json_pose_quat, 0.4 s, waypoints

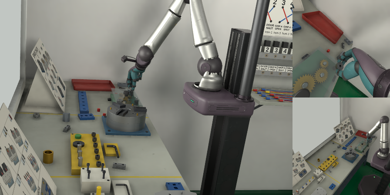R 355 -277 72, 0 -1 -100, 10 -100 1, 20, tips 15 28 124, 24 63 125, 6 64 125, -10 43 56, -22 42 50. Base. Camera 807 1626 631, -26 -92 -30, -97 23 11
{"arm": {"position": [0.355, -0.277, 0.072], "rotation": [0.003, 0.999, 0.048, 0.001], "gripper": 0.020, "thumb": [0.015, 0.028, 0.124], "index": [0.024, 0.063, 0.125], "middle": [0.006, 0.064, 0.125], "ring": [-0.010, 0.043, 0.056], "little": [-0.022, 0.042, 0.050]}, "base": [0.000, 0.000, 0.000]}

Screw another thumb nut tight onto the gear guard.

{"arm": {"position": [0.357, -0.275, 0.071], "rotation": [0.002, 0.960, -0.281, -0.002], "gripper": 0.006, "thumb": [0.018, 0.047, 0.118], "index": [0.022, 0.054, 0.122], "middle": [0.006, 0.056, 0.122], "little": [-0.021, 0.041, 0.051]}}
